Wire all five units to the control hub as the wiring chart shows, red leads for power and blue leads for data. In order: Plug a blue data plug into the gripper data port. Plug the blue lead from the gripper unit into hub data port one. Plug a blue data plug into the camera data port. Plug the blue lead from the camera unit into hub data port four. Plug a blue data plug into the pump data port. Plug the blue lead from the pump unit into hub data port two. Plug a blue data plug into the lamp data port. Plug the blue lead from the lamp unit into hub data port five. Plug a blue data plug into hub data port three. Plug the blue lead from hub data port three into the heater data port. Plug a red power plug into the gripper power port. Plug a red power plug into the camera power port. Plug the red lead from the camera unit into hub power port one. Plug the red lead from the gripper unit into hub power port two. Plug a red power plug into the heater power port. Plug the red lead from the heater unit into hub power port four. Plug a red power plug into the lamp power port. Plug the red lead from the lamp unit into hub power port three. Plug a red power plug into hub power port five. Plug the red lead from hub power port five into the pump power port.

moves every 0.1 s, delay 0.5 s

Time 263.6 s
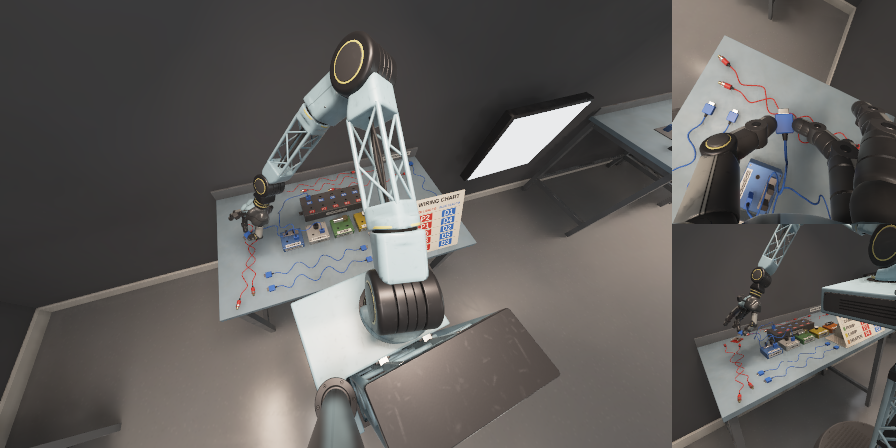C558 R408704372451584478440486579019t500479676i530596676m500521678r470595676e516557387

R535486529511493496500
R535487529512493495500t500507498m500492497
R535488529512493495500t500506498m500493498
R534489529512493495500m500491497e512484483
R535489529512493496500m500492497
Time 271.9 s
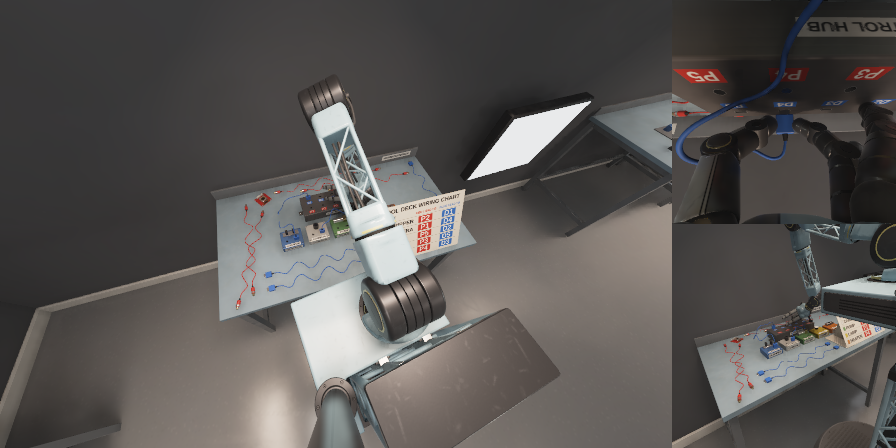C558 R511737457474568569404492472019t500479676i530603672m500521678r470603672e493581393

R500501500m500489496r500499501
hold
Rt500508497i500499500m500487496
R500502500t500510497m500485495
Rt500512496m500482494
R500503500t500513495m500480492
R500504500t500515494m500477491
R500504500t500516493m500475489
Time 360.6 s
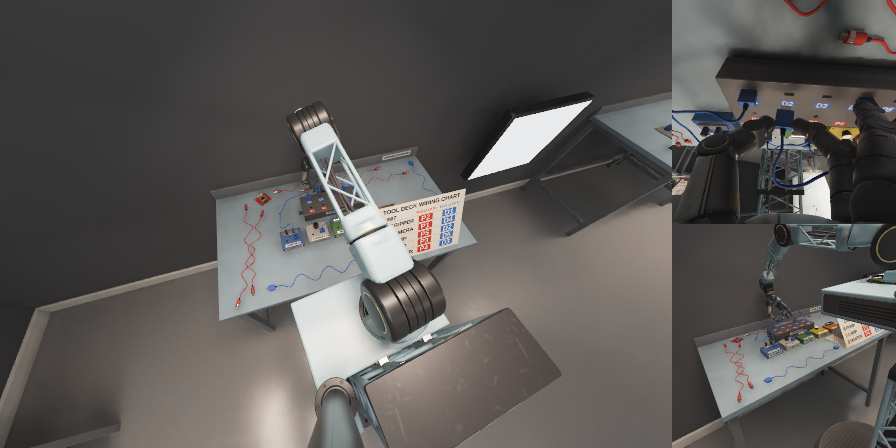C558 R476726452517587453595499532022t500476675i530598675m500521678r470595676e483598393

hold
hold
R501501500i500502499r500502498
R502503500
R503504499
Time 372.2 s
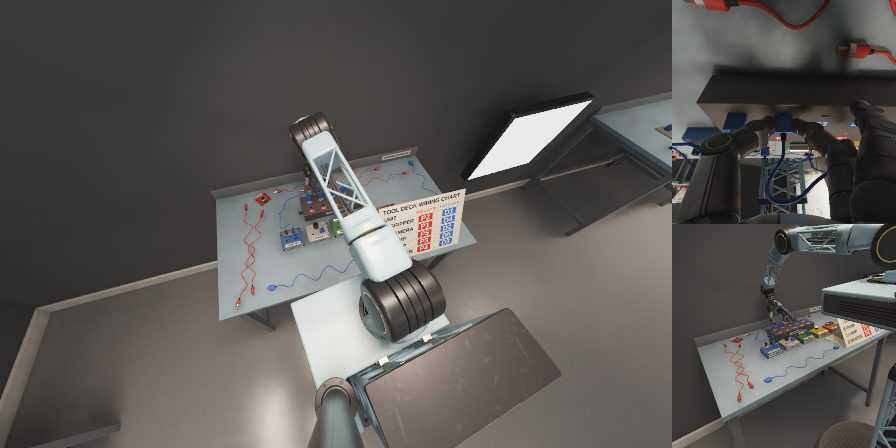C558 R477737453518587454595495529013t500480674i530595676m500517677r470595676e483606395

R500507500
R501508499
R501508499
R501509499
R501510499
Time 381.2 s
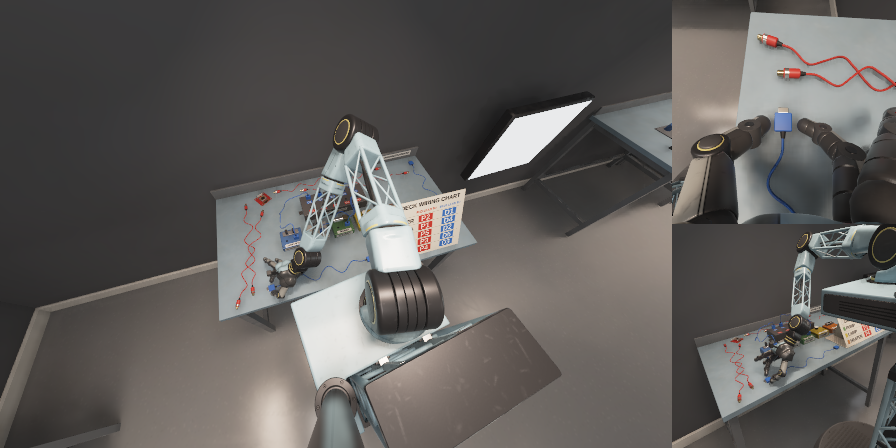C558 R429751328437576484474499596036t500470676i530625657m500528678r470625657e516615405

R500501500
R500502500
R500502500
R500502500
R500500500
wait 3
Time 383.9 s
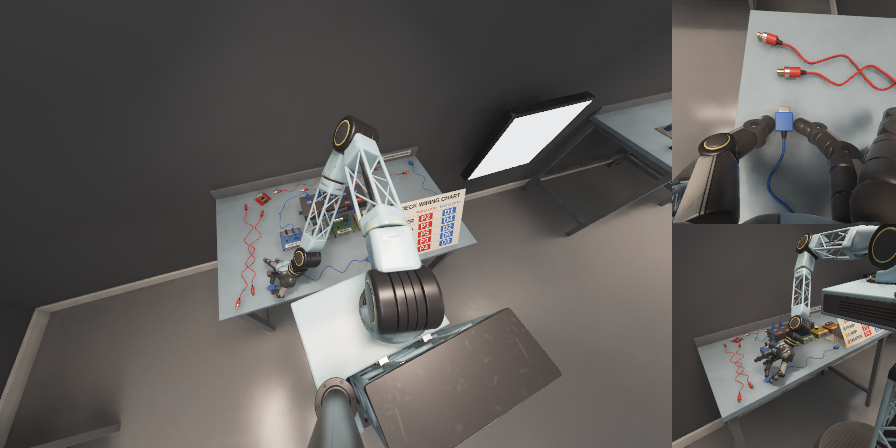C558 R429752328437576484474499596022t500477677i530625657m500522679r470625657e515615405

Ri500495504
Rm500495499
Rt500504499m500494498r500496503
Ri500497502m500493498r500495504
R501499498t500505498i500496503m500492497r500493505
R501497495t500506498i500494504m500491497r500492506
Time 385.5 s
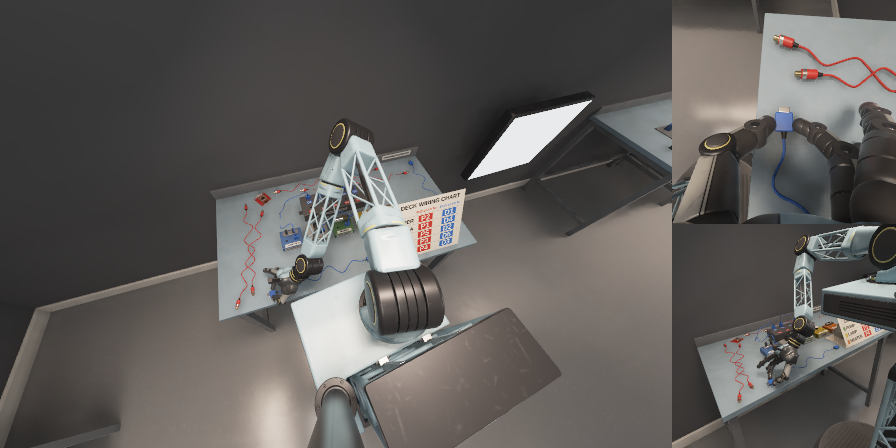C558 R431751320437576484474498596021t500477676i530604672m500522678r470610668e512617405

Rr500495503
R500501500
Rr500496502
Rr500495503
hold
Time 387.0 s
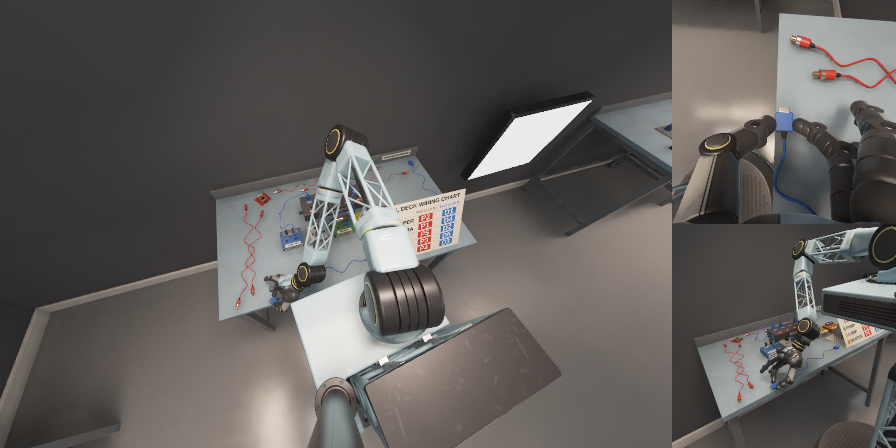C558 R433751313437576485474497596021t500478676i530595676m500521678r470608670e508622404

R501504500497501505500t500503499m500496499r500496503
R501506500497501510500t500499500m500499500r500500501
R502507501497501513500m500501500r500499500
R501509501497501513500t500499500r500502499
R500509501497501513500r500499500
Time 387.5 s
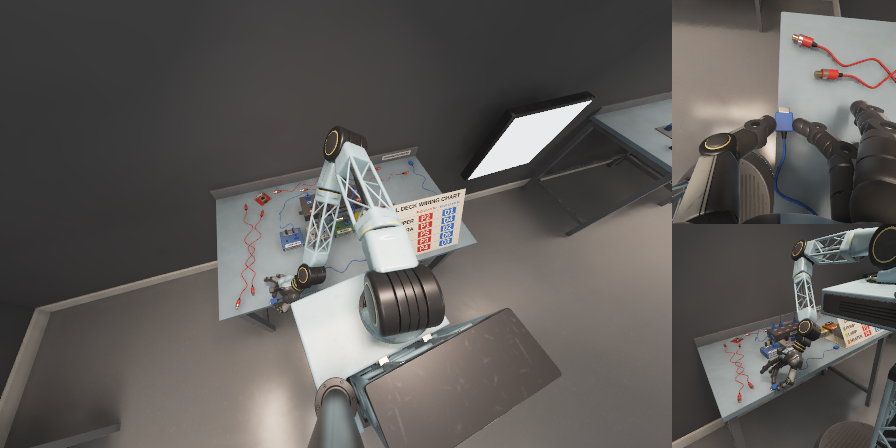C558 R433752312437576485473496596021t500478676i530595676m500521678r470610669e507623404

R499509501497500513500r500499501
R499508502496500508500r500499501
Rr500500499
hold
Rr500500499
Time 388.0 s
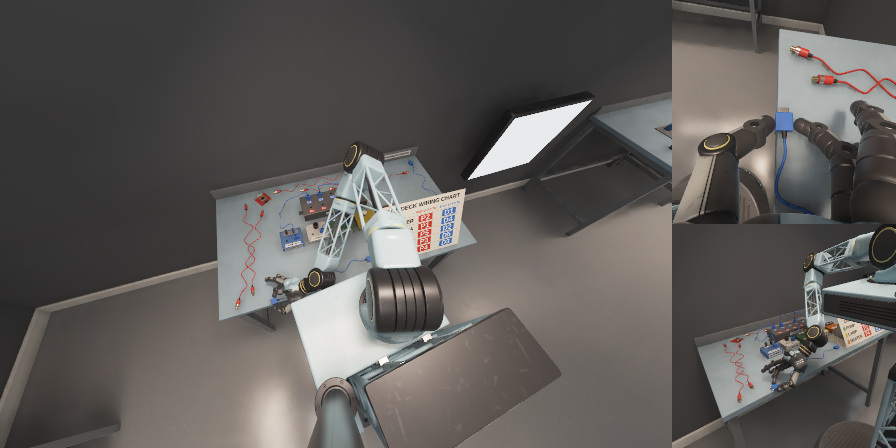C558 R434753312424563487475489596024t500476676i530595676m500524678r470611668e524639406

Rr500496502
R499504502495500500500r500497502
Rm500498499r500493504
Rr500493505
Rt500503499i500529481m500495499r500510492
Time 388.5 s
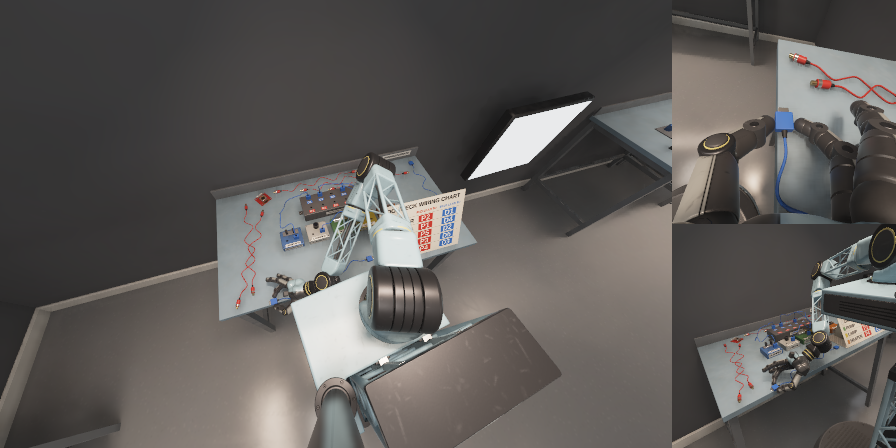C558 R434754312418556488477486596025t500476676i530595676m500524678r470613666e537650404

R499504502t500511496i500524485m500485495r500507496
Rt500518493i500513493m500475490r500499501
R499503503t500519492i500493505m500472488r500492506
Rt500518493i500492506r500492506
Ri500492505r500492506
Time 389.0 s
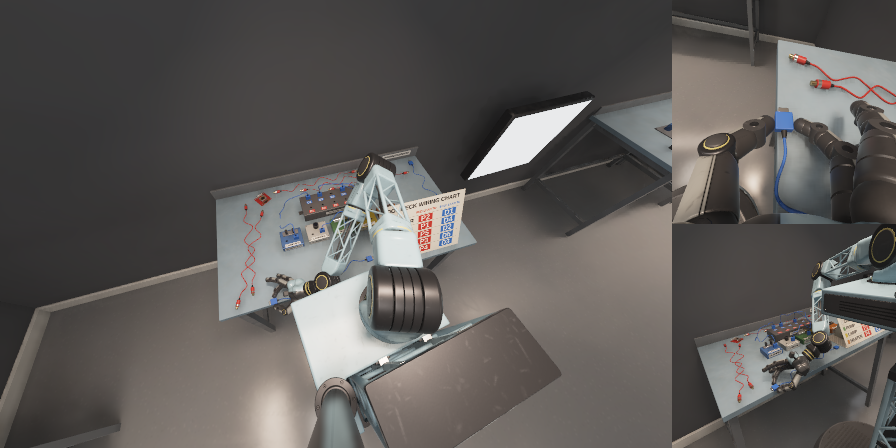C558 R434754312417555488476485596024t500476676i530596676m500523678r470613666e537651404

R499502501i500492505
Ri500492505
R498501500i500492504r500492506
R498499500
R499496500
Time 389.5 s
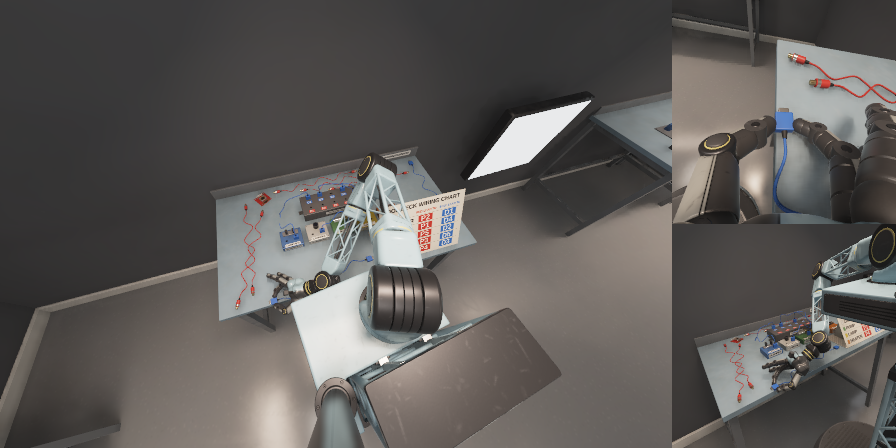C558 R434754312417555487476487596020t500478675i530610668m500521677r470618663e538651404

R498493501i500496502
R498490501i500496502r500492505
R499491501t500516494i500496502m500476491r500493505
R500494501t500510497i500496501m500485495r500493504
R500497501t500507498i500498501m500488497r500494503
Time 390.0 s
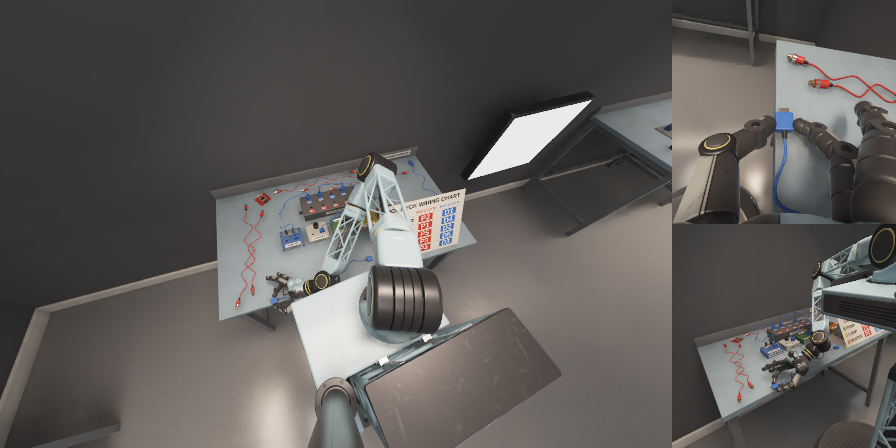C558 R434754312418555488477487596020t500478675i530599674m500521677r470617664e538650404

Rm500488496r500499501
Ri500501500r500497501
Rt500508497
Rr500503498
hold
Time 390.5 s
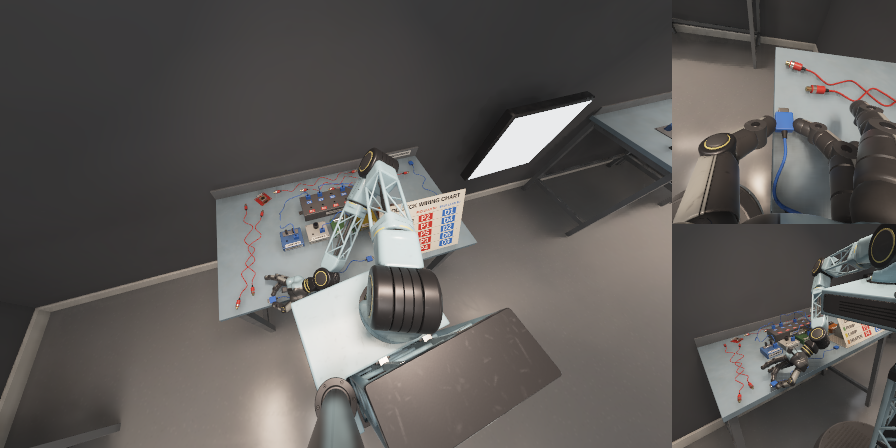C558 R433750313418555486476490597021t500478675i530594677m500522677r470604672e539646405

R500499501499500500500
R500494505498501498500
R500487510496502496500
R500479515493502493500t500509497m500486495
R501474519491503491500t500511496m500484494
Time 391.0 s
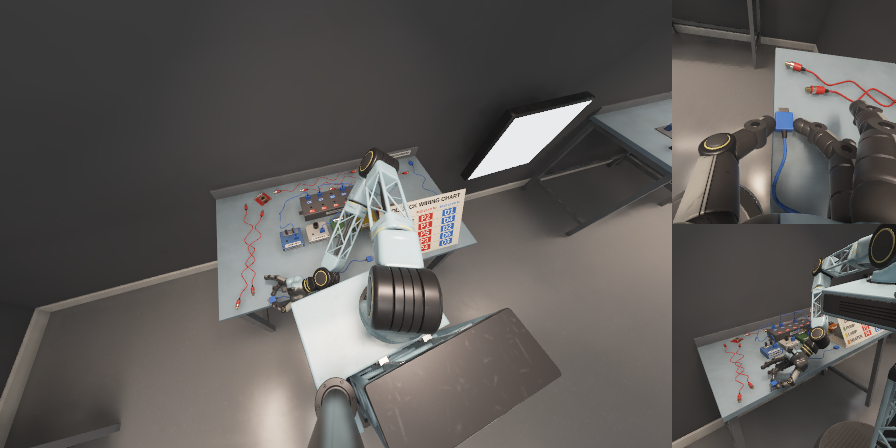C558 R433750313418555486476490597021t500477676i530594677m500522678r470597677e539646405

R501469522490503490500t500513496m500481493e513444502
R501467524490504489500t500515494m500478491e521445499
R504467524489504489500t500517494m500475490
R505471524490504490500t500518492m500473488e510439493
R509473525491504489500t500518493e509438488
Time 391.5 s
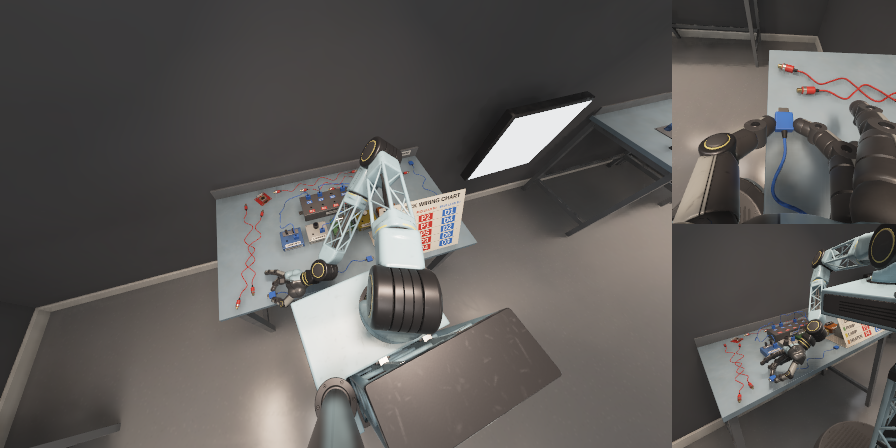C558 R434743318422560483479499598021t500478675i530594677m500522678r470606672e539636406

R515474526491505488500
R522476527491506488500
R526481529492506488500
R528485530492506488500
R530486531493507487500
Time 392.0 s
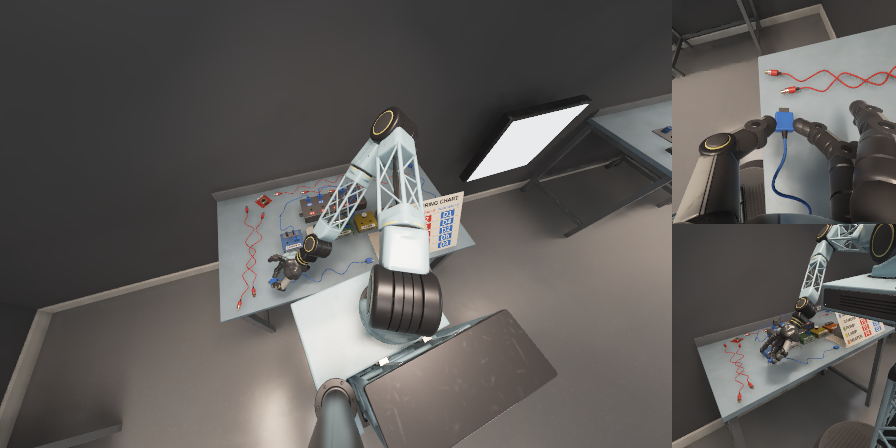C558 R436730330433570477489521597020t500478675i530594677m500522677r470606671e546608406

R531486531493507487500
R531486530493506487500
R531486530493506486500
R531487531493506486500
R530487531493506486500e479466475
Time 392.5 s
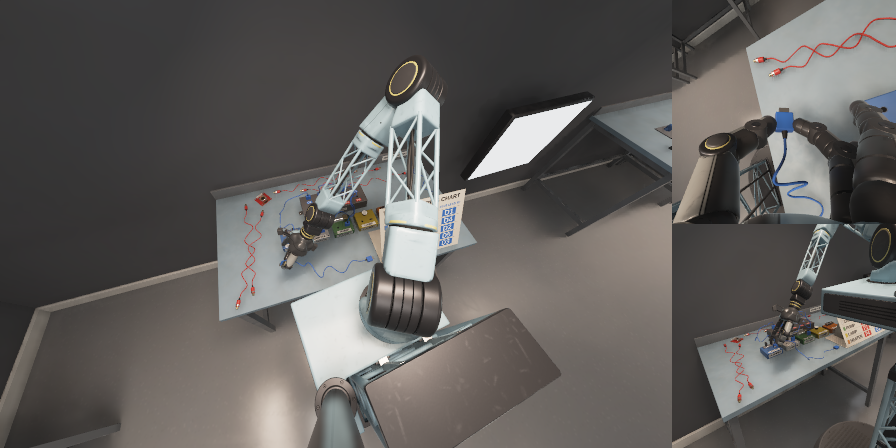C558 R449717345446580472507537593020t500478675i530594677m500521677r470606671e550573396

R531487532493506486500
R533487532493506486500
R533488531493506486500
R533490529494506486500
R535493529495506486500
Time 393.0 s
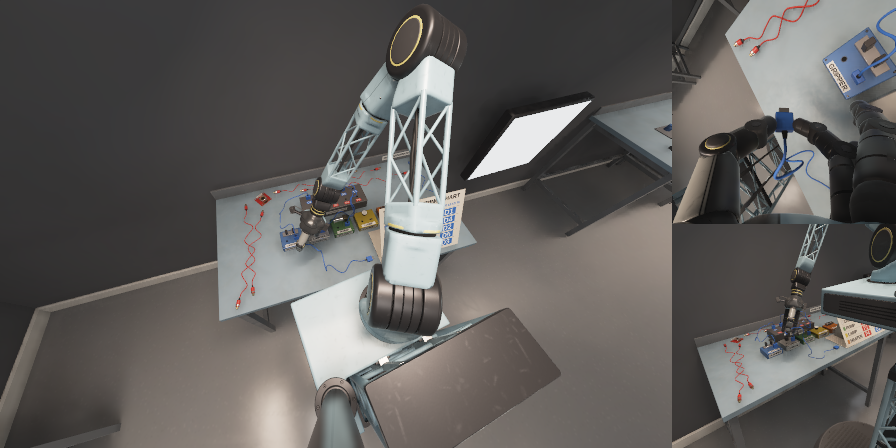C558 R466710361462586467528545585020t500478675i530594677m500521677r470606671e544547382

R537496528497507486500
R538498528498507485500
R539500528498506485500
R540502528499506485500
R540503527499506485500
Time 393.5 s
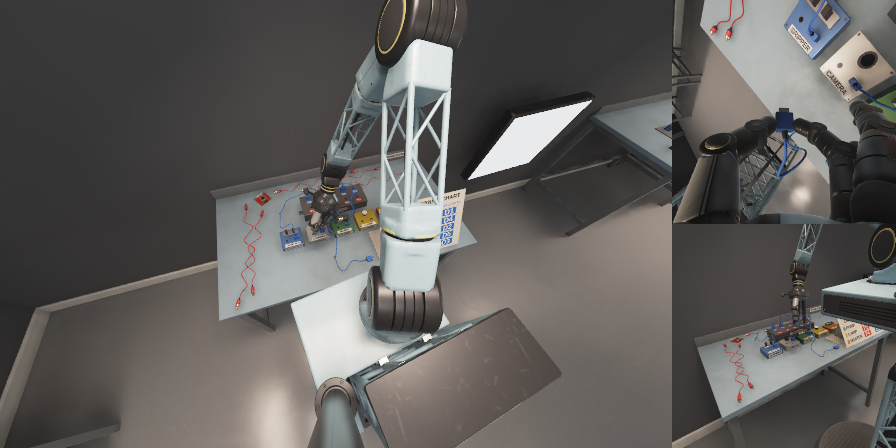C558 R481703375476588460547547575020t500479675i530594677m500521677r470606671e535536372

R540503526499506485500
R540503526500506485500
R541504526500506485500e489511510
R542504526500506484500
R541504526499507484500
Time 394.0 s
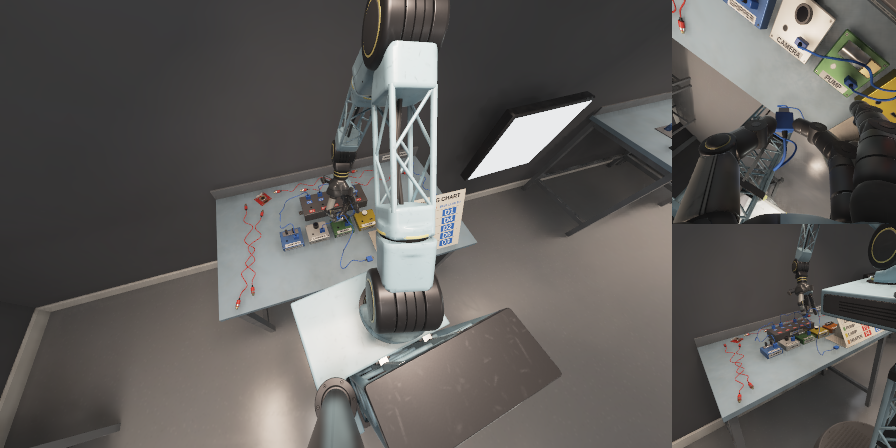C558 R504701391494590457569535564020t500479675i530594677m500521677r470606671e528535371

R539506525499506485500
R537509524500505486500
R532516521500505488500
R525524518500504489500
R518534514501503491500e490535521
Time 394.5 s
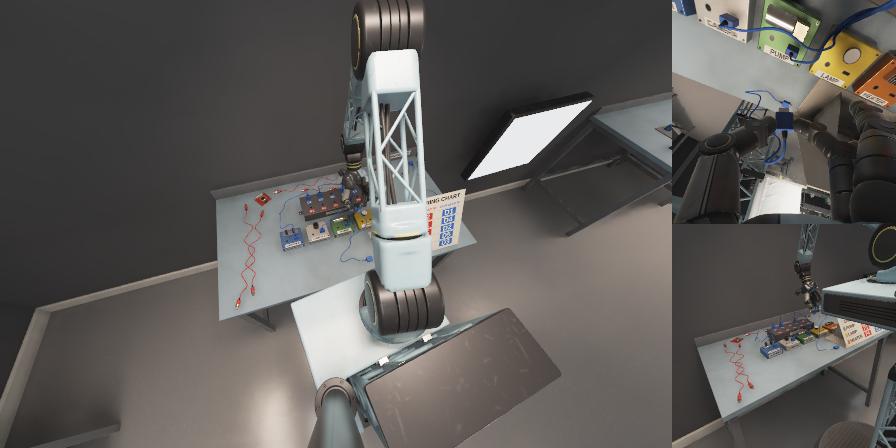C558 R525703404512589455583516553020t500479675i530594677m500521677r470606671e522541376

R511540510501502492500
R509542506501501494500
R505541506501501495500
R503534505502501496500
R502525503
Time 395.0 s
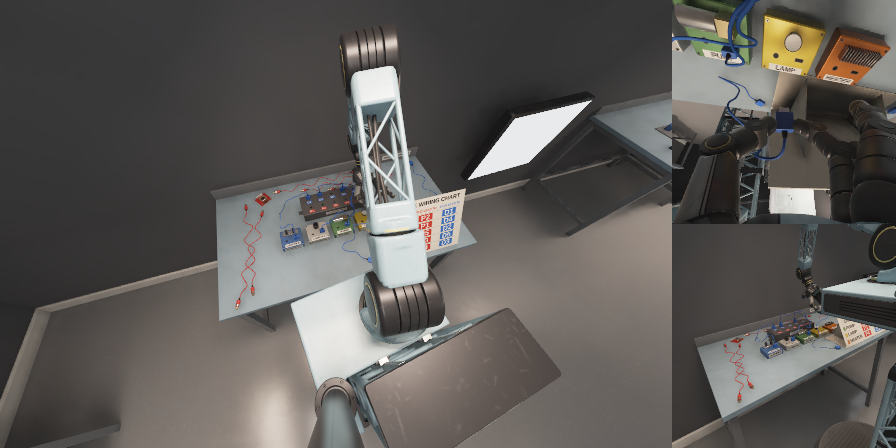C558 R540709414524585452590500544020t500479675i530594677m500521677r470606671e517553385

R501513501501500499500e500511505
R501505500t500516494m500476490r500501499
Rt500510496i500499500m500484494
R500500500t500507498m500489497
Ri500507497r500505497
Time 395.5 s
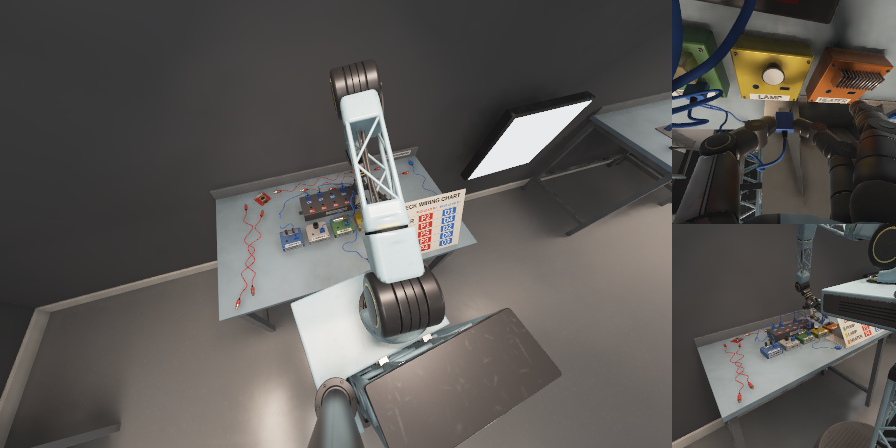C558 R544730418531582452591490540020t500479675i530594677m500521677r470606671e512572394

Ri500512494r500505497
Ri500512494m500488496
Rt500508497i500511493r500504497
Ri500511493r500504497
Ri500511493r500504497
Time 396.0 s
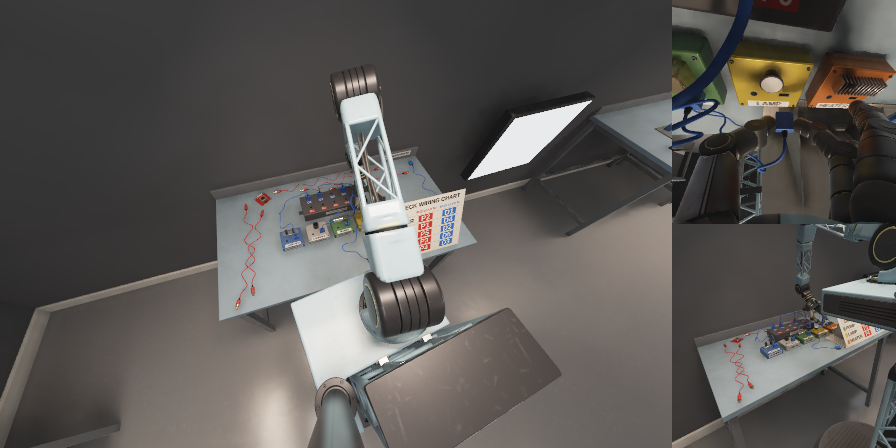C558 R544732419531582452591489540021t500478675i530593677m500522678r470603674e512575396

Ri500511492
Ri500510492
hold
hold
R500501500
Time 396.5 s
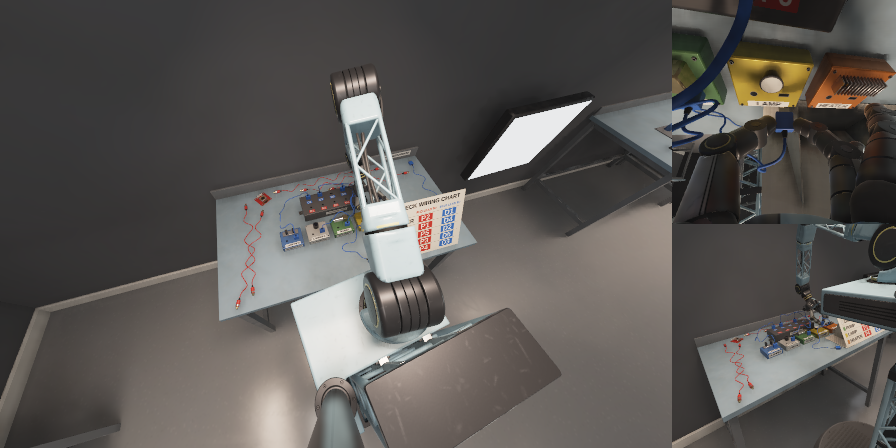C558 R544732419531582452591489540021t500478675i530611667m500522678r470607671e512575395

R501502500
R501504499500501500500
R502505499
R502505499500501500500
R501505500
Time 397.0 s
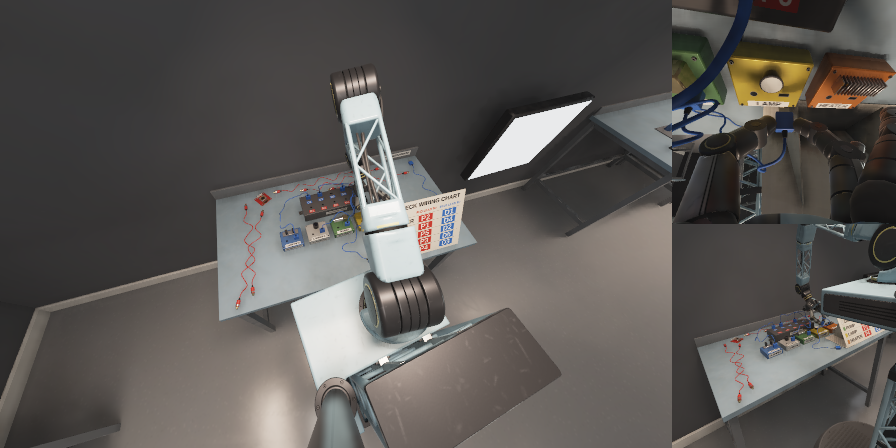C558 R544732419531582452591489540021t500478675i530622659m500522678r470607671e512575395

R501506499499501500500
R501506499
R501505499500501500500
R501504499500501500500
R502505499
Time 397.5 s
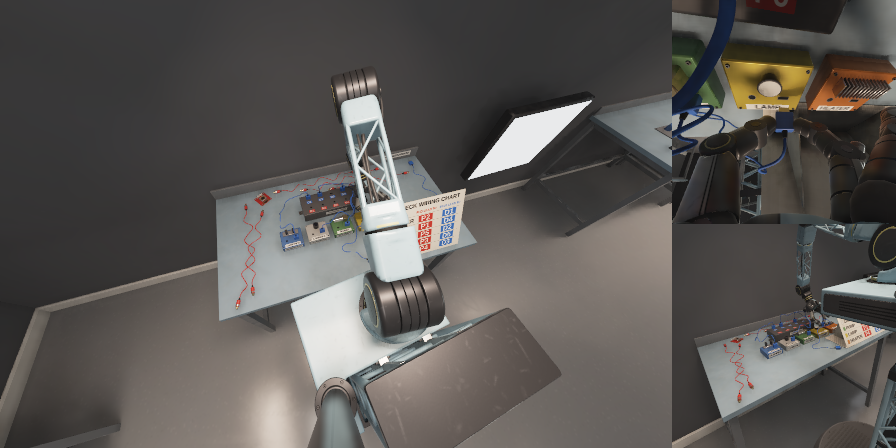C558 R545734418530582452591489539021t500478675i530623658m500522678r470607671e512577396

R502506500
R501505500
R500503500
hold
R500501500
